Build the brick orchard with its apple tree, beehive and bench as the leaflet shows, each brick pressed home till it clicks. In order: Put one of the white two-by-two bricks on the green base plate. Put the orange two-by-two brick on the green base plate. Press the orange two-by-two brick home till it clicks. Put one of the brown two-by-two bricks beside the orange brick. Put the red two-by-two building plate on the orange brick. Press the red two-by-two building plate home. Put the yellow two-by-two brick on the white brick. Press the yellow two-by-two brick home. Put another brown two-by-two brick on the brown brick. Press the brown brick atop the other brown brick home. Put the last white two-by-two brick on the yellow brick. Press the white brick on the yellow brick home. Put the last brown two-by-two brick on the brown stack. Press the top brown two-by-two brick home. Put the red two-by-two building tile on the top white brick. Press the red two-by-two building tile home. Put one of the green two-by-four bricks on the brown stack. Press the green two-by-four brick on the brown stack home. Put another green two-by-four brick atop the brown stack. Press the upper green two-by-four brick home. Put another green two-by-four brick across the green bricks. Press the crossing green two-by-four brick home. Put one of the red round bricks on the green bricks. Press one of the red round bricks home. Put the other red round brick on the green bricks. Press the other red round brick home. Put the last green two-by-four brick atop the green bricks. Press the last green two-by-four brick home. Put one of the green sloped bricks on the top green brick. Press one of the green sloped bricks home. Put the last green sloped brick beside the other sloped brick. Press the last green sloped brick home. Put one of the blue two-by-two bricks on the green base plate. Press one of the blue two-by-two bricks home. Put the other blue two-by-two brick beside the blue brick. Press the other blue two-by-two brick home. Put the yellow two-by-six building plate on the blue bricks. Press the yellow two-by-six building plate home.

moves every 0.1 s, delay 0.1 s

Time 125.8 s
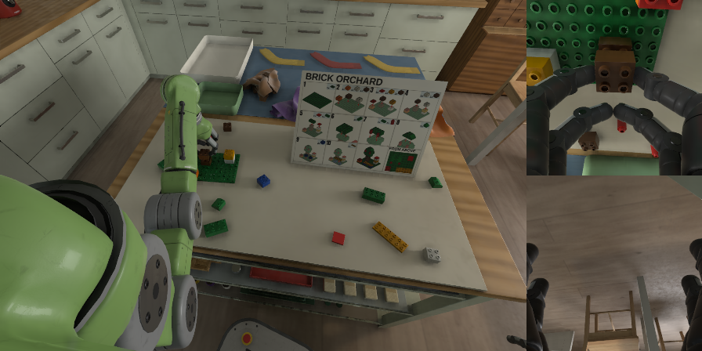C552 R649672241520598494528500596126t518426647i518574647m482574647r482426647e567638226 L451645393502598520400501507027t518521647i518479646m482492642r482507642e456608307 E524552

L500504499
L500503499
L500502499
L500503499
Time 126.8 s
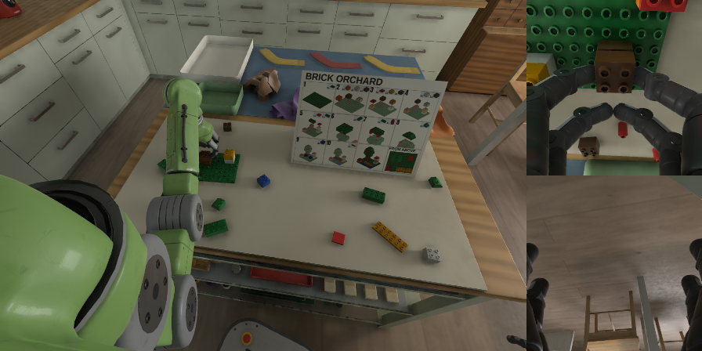C552 R649672241520598494528500596126t518426647i518574647m482574647r482426647e567637226 L451648393501598520400500508028t518522646i518478646m482492642r482507642e456610307 E524552

L499500499t500502500i500498500m500497500r500503500
Lt500502500i500498500m500497500r500503500
Lt500505500i500494500m500491502r500509502
L500499499t500503500i500495500m500488503r500513503
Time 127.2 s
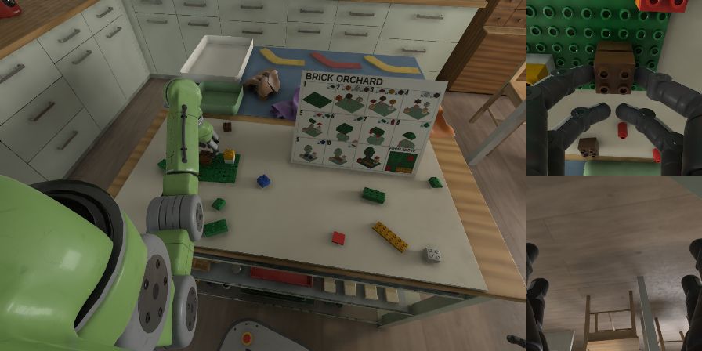C552 R649672241520598494528500596126t518426647i518574647m482574647r482426647e567637226 L451648392501598520400500508033t518524647i518475647m482489642r482510642e456610307 E524552

Li500498500m500488503r500513503
Li500501500m500491502r500510502
L500498499
L500493499m500497501r500503501
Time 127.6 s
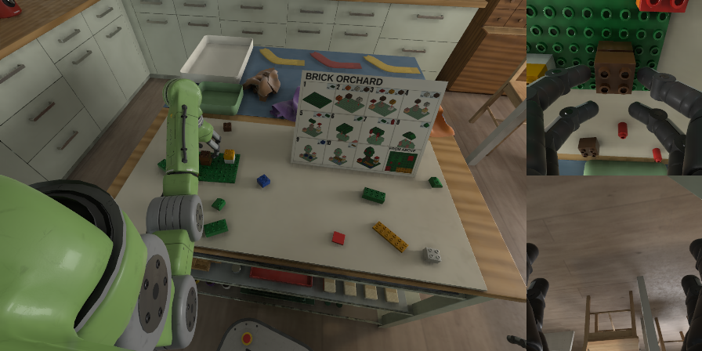C552 R649672241520598494528500596126t518426647i518574647m482574647r482426647e567637226 L451648392501598520400500508039t518527647i518472647m482476646r482524646e456610307 E524552

L500488499t500497500i500503500m500501501r500499501
L499485499t500495500i500505500m500504501r500496501
L499486499t500495500i500505500
L499491499501500500500t501495500i500505500m500505500r500495500
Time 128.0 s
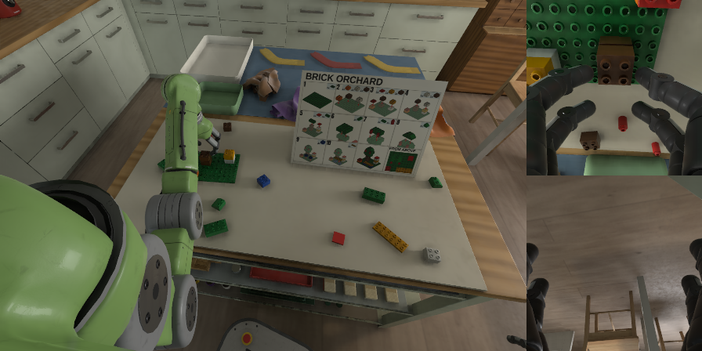C552 R649672241520598494528500596126t518426647i518574647m482574647r482426647e567637226 L451643392501598520400500508031t518523647i518476647m482476647r482524647e456607307 E524552

L500497499t501496500i500505500m500505500r500495500
Lt500497499i500505499m500505499r500495499
Lt500498500i500502500m500502500r500498500
Lt500496500i500505500m500505500r500495500
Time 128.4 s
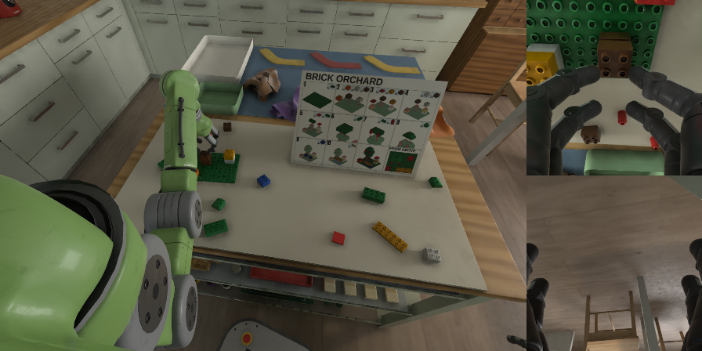C552 R649672241520598494528500596126t518426647i518574647m482574647r482426647e567637226 L451642392501598521400500508021t518519646i518482646m482482646r482518646e456607307 E524552

hold
Lt500496500i500505500m500505500r500495500
Lt500496500i500505500m500505500r500495500
Lt500496500i500505500m500505500r500495500
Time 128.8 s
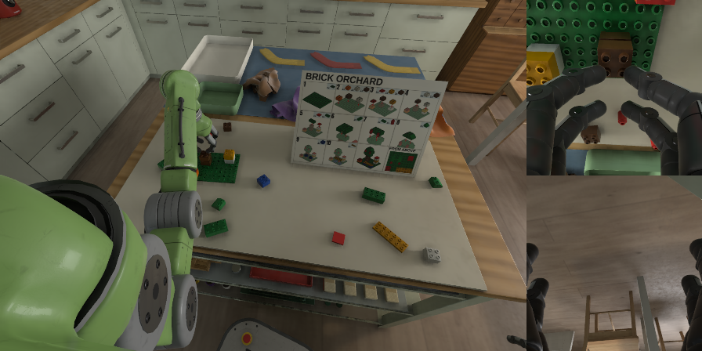C552 R649672241520598494528500596126t518426647i518574647m482574647r482426647e567637226 L451642392501598521400500508012t519514646i518486646m482486647r482514647e456607307 E524552

Lt500496500i500505500m500505500r500495500
Lt500496500i500505500m500505500r500495500
Lt500496500i500505500m500505500r500495500
Lt500496500i500505500m500505500r500495500
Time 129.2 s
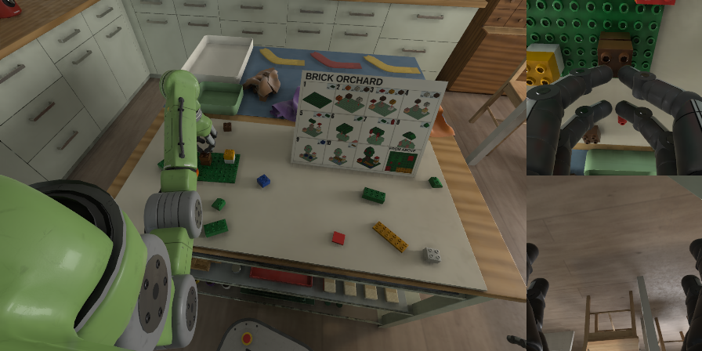C552 R649672241520598494528500596126t518426647i518574647m482574647r482426647e567637226 L451642392501598521400500508001t519509646i518492647m482492647r482508647e456607307 E524552

Li500501500m500501499r500499499
L499501499t500496498i500507497m500508496r500492496
L499503499t500492496i500513494m500514493r500486493
L500506499t500488494i500518491m500519491r500481491
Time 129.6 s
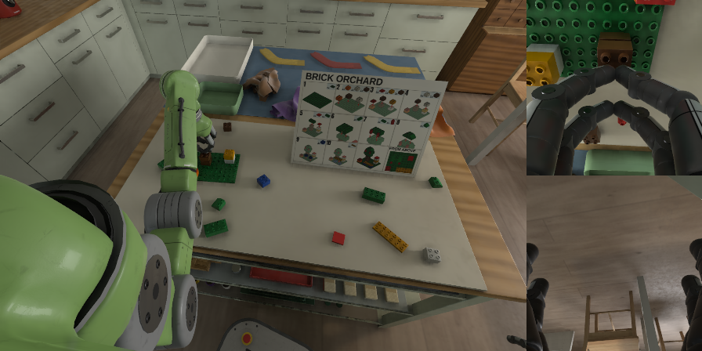C552 R649672241520598494528500596126t518426647i518574647m482574647r482426647e567637226 L451643392501598521400500508000t519506646i518495647m482494646r482506646e456607307 E524552

L500507499
L500509499t500489495
L500511499
L500510499
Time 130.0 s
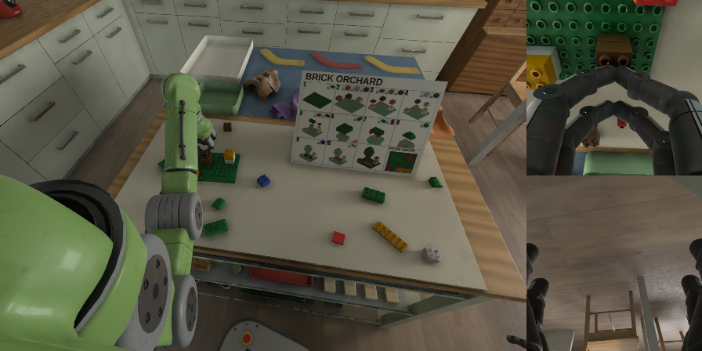C552 R649672241520598495528500596126t518426647i518574647m482574647r482426647e567637227 L451644393501598521400499508000t518505645i518495646m482495646r482505646e456608308 E524552

hold
hold
L501503499
L501496499
L501492499
